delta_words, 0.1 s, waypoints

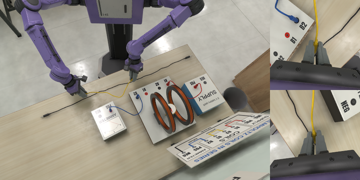R -255 975 364, 37 92 -17, 14 -24 -96, 11. L 24 978 468, -2 91 -41, -77 24 59, 11. Base. Camera 1059, 3 93 37, 100 -4 0

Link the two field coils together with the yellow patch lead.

R right 59 up 6 away 13 tipnear 1 cw 6 tipright 11 close 11 L right 40 up 5 near 9 tipnear 10 ccw 7 tipleft 4 close 11 B500500500
